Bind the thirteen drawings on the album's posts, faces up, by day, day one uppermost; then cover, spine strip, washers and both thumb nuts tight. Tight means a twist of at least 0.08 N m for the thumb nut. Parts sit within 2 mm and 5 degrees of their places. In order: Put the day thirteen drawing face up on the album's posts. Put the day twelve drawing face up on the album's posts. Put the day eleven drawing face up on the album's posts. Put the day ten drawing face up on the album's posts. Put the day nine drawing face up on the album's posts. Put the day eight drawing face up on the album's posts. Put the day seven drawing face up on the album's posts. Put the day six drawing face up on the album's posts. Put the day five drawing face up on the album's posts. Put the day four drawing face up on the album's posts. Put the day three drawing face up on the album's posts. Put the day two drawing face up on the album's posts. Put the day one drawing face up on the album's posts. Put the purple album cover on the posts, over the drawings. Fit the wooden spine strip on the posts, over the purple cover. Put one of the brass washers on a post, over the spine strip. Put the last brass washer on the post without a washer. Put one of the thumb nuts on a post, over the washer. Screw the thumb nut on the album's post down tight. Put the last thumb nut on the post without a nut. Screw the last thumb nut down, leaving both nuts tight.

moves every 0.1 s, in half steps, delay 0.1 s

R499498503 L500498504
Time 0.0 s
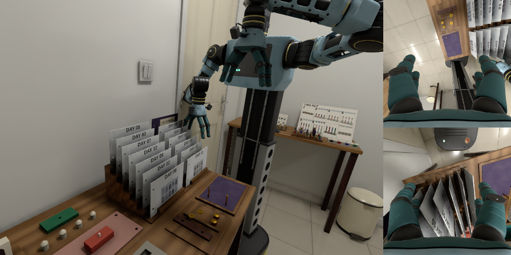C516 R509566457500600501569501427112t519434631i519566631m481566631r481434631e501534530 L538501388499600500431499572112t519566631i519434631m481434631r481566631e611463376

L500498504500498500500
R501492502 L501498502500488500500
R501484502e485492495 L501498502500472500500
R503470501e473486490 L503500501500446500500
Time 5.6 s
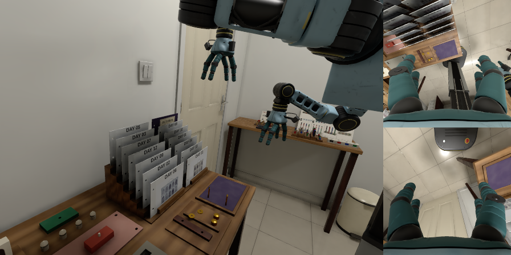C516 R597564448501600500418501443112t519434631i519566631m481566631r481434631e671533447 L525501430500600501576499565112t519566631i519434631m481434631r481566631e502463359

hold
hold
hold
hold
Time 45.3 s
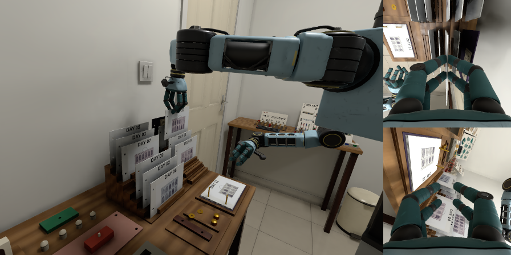C516 R555584435434517427514407465023t518480631i519519631m481519631r481481631e655551438 L484536439496600501414496551000t518505630i519494631m481494630r481505630e501487363

R510426506495492551500 L543494470486500476500
R509440504497492541500 L566526454476500463500
R506454503496494533500 L584546441471500455500e498520497
R505472501498496520500 L595560432466500446500
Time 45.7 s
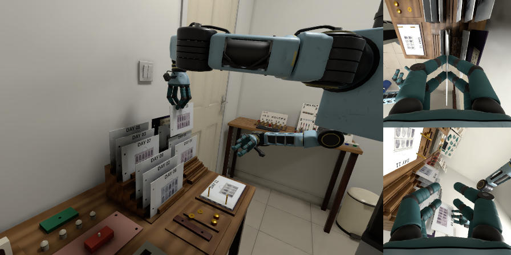C516 R557572436435498424541414468024t518480631i519520631m481520631r481480631e654551437 L490533435507600495414509550000t518505630i519494631m481494630r481505630e501487363

L600568429465500441500
L603574427463500438500
L604576425463500438500
L605576426463500438500
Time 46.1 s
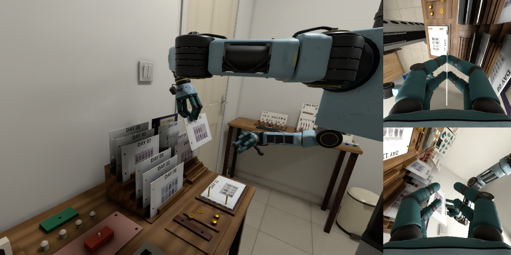C516 R557569437437492423548418470024t518480631i519520631m481520631r481480631e652551437 L505543424535591478421541546000t518505630i519494631m481494630r481505630e501492361

L602574428465500441500
L590564436470500448500
L573554443475500457500
L552538458482500469500
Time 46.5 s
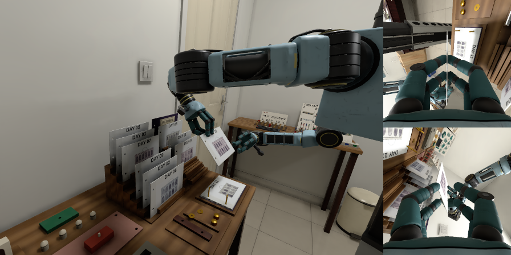C516 R557568437437492423548418470024t518480631i519520631m481520631r481480631e652551437 L520554414560571463439571536000t518505630i519494631m481494630r481505630e501501359

L535524472488500479500t500472481m500540463r500460464
L520512486
hold
L505502497
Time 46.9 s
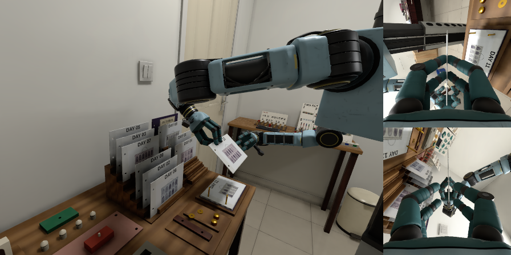C516 R557568437437492423548418470024t518480631i519520631m481520631r481480631e652551437 L527559408569558458450581530000t518505630i519494631m481494630r481505630e502505359

hold
hold
hold
R498496492
R493496483
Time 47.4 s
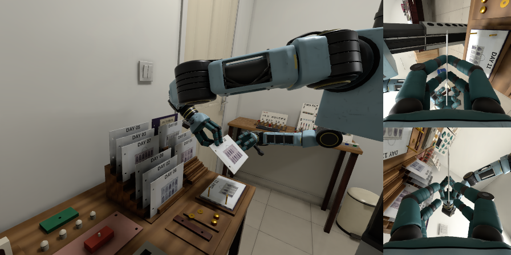C516 R557568437437492423548418470024t518480631i519520631m481520631r481480631e652551437 L527559408570558457450582529000t518505630i519494631m481494630r481505630e502505359

R483492468501500502500 Li500542460m500540462
R475490457
R470488453
R469488456499500503500
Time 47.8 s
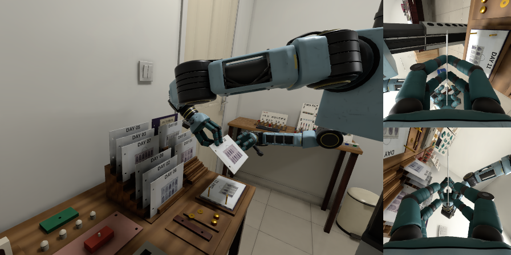C516 R555568433437491423549418470024t518480631i519520631m481520631r481480631e652551436 L527559408570558457450582529000t518505630i519494631m481494630r481505630e502505359

R478490467
R487494478t500505500i500496500m500496500r500504500
R496496489500500500500
Ri500496500m500496500
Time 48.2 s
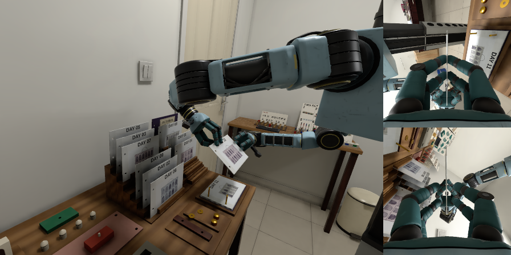C516 R550566427437490423550418470023t518481631i519519631m481520631r481481631e649552433 L527559408570558457450582529000t518505630i519494631m481494630r481505630e502505359

Rt500505500i500496500m500496500r500504500
Rt500505500i500496500m500496500r500504500
Ri500496500m500496500r500504500
Rt500505500i500496500m500496500r500504500
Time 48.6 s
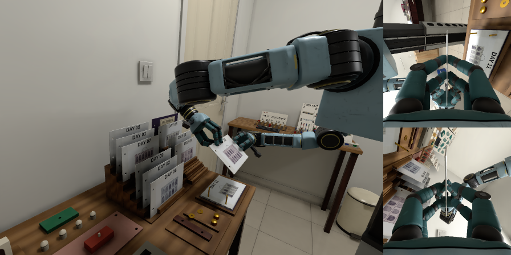C516 R550566427437491423549418470011t518487631i519514631m481515631r481486631e649552433 L527559408570558457450582529000t518505630i519494631m481494630r481505630e502505359

Rt500505500i500496500m500496500r500504500
Rt500505500i500496500m500496500r500504500
Rt500501500i500496500m500496500r500504500
Rt500499500i500496500m500496500r500504500
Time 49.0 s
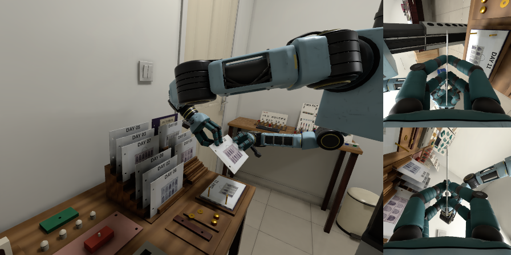C516 R550566427437491423549418470002t518492631i519510631m481510631r481490631e649552433 L527559408570558457450582530000t518505630i519494631m481494630r481505630e502505359

Ri500496500m500496500r500504500
Rt500502500i500499500m500499500r500501500 L500498500t500478487i500535472m500534473r500467475
Rt500514493i500483490m500483490r500518490 L495494503t500492497i500514493m500513493r500487494
Rt500525484i500467476m500468476r500534475 L489488509t500501500i500499500m500499500r500501500
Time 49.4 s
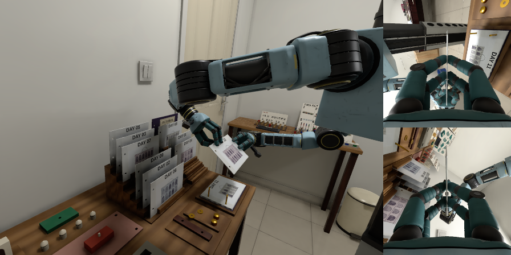C516 R550566427437491423549418470000t518491631i519508631m481507631r481492631e649552433 L527559408570558457451582530000t518505630i519494631m481494630r481505630e502505359

Rt500531477i500459462m500459463r500542462 L480480514502500503500t500503500i500497500m500497500r500503500
R505504501499500498500t500529479i500460464m500461465r500540464 L477474516504500507500t500505500i500495500m500496500r500505500
R506510503499500494500 L478474513510500517500t500512500i500488500m500489500r500512500
R505516504497500488500i500460464m500461465e503496512 L488480507516500528500i500489500
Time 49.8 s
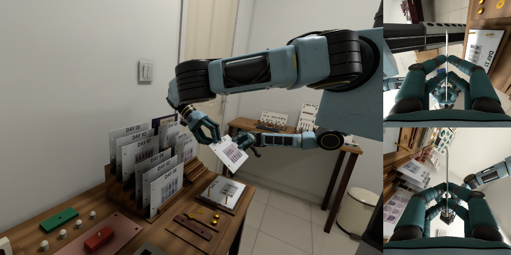C516 R550566427437491423549418470000t518495630i519506630m481505630r481494630e649552433 L524557410569559458450581530002t518509630i519491631m481491631r481509631e502504360

R505526504494502478500 L496484500525500543500t500507500i500492500r500508500
R506536506492502470500 L502486496533500555500i500497500
R506544506489504465500 L508486493538500564500m500499500
R507548508488504460500 L509488492541500566500t500496500i500505500m500505500r500495500
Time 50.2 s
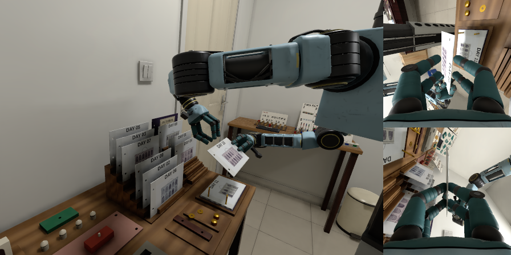C516 R550570427436495423541413472000t518495630i519506630m481505630r481494630e650552434 L522555411556575465435566538022t518519631i519481631m481481631r481519631e501500354

R505550509487504459500 L511488491542500568500m500505500r500495500
R505552509489504458500 L511488491543500570500
R504552507489504458500 L511488491542500568500t500497499i500506498m500506498r500495498
R506550506489504458500 L511490491541500566500t500490496i500516493m500516493r500484493
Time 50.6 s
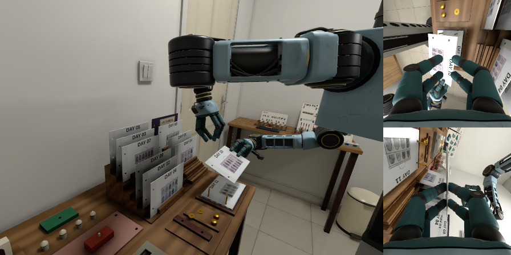C516 R551578429434504425521405477000t518495630i519506630m481505630r481494630e650551435 L522554410524596484418529549014t518515631i519485631m481485631r481515631e500495343

R504546507489504462500 L509490492536500558500t500497499i500506498m500505498r500495498
R505540509490502467500 L510492494531500549500t500493498i500511496m500511496r500489496
R504528507492502475500 L507494496522500533500t500505503i500491504m500492504r500507504
R503518505494502482500 L506496499513500522500m500493503r500507503
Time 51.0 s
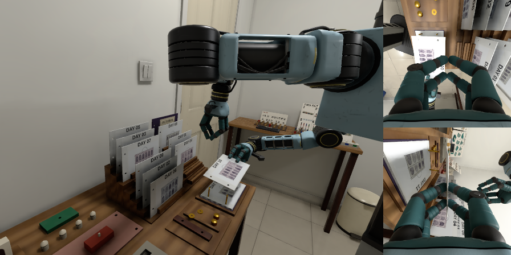C516 R551586430435513425500401483000t518495630i519506630m481505630r481494630e650551437 L523553409491600504414490551000t518510629i519494628m481493628r481507628e500493335

Li500491503
R503504501500500496500
hold
hold
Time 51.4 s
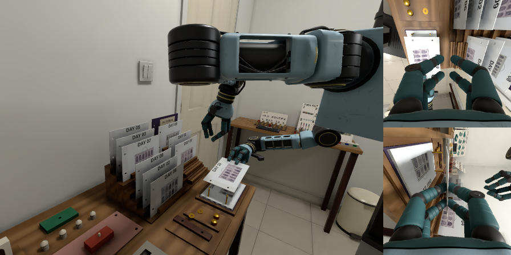C516 R551589431436516425492401485000t518495630i519506630m481505630r481494630e649550437 L523553409481598510416479550011t518514631i519486631m481487631r481513631e500493334

L503500498
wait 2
R502502496 L494500494501500502500
R502504492 L481502488
R497508483500498500500t500527481i500460463 L459508478503500505500
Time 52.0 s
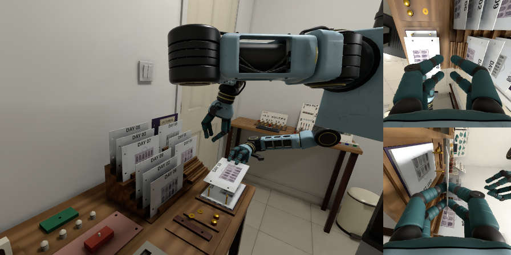C516 R551589431436517425492401485000t518495630i519506630m481505630r481494630e649550437 L523553409481598510416479550012t518514631i519486631m481486631r481514631e500493334

R493508476500496500500 L435512469504500507500
R492508475 L408520459506500510500
R495510480 L386524449507500512500
R497512488500498500500 L372526441507500512500
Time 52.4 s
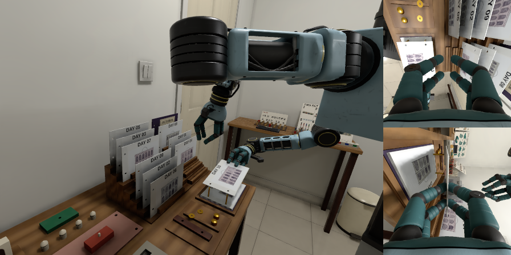C516 R550590428437516424492401485000t518495630i519506630m481505630r481494630e647550436 L514555405479597512417476549012t518514631i519486631m481486631r481514631e502492326

R500514496 L364524439508500514500
R498514501 L362524440506500515500
R498512504 L367524444506500515500
R504512500 L377520449505500513500
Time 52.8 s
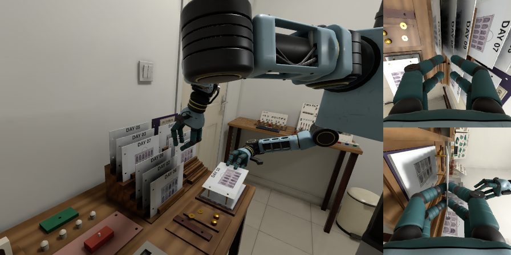C516 R549592426438516424492401485000t518495630i519506630m481505630r481494630e645549436 L493559396473595515418469548012t518514631i519486631m481486631r481514631e508490313

R510512497 L391514453507500512500
R510516497 L415510462
R504518500 L442508472504498507500
R501518502 L468506484
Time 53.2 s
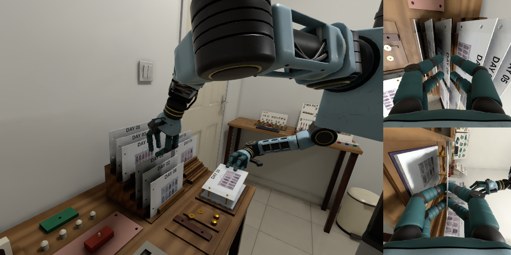C516 R550595426438516424492401485000t518495630i519506630m481505630r481494630e644549436 L475562389468593518420463547012t518514631i519486631m481486631r481514631e511488308

R499516503
R500512500 L495500496
hold
hold
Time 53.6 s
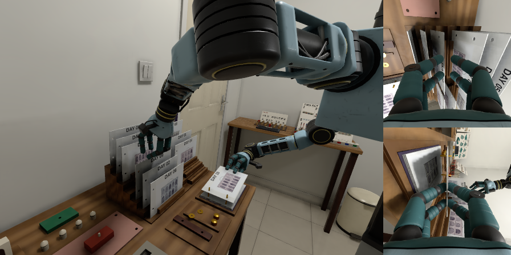C516 R549597426438516424492401485000t518495630i519506630m481505630r481494630e640548437 L471563387466592519420461547012t518514631i519486631m481486631r481514631e511488307

hold
hold
hold
R503498501504500495500t500515492i500476485m500477486r500524485 L504504502
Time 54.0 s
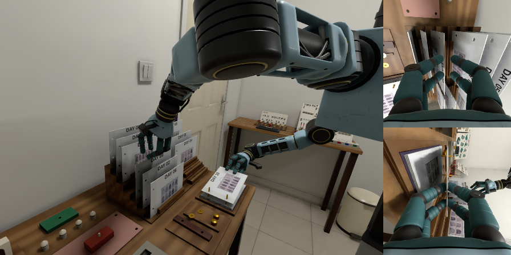C516 R549598426438517424492401485000t518495630i519506630m481505630r481494630e640547437 L471563387466592519421461546012t518514631i519486631m481486631r481514631e512488307

R502500499508500490500t500499500i500499500m500499500r500499500 L504510502
R501502497516500484500t500498500i500502500m500502500r500498500 L505524504
R500506496522502478500t500496500i500504500m500504500r500496500 L504534502
R499510494529502474500i500504499m500504499r500497499 L504538502
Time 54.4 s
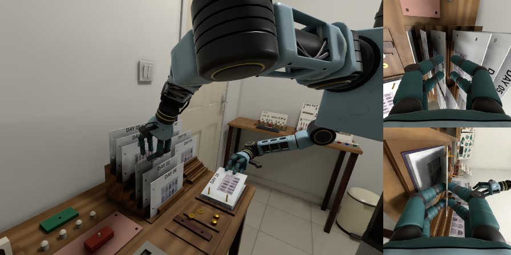C516 R549598426439524425487403480000t518492630i519508631m481507630r481491631e642548437 L471565387466592519420461546012t518514631i519486631m481486631r481514631e511488308

R498512492530502473500t500498500e530504515 L504534502
R500514493525502476500i500502500m500502500 L501524502
R501512495519502482500 L503514501t500495500i500505500m500504500r500496500
R506510506 L503508501
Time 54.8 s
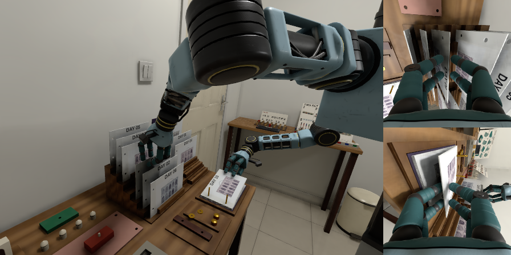C516 R549601425443543430473410466006t518490630i519511630m481510630r481489630e647549438 L471571388466592519421461546012t518514631i519486631m481486631r481514631e510489310

R513506518506500494500 Lt500495500i500505500m500505500r500496500
R522504529 L502498499499500498500t500494500i500505500m500505500r500495500
R526500536 L502494499496500493500t500495500i500505500m500505500
R524492530500498507500 L500482500487500482500t500499500i500503500m500500501r500495500
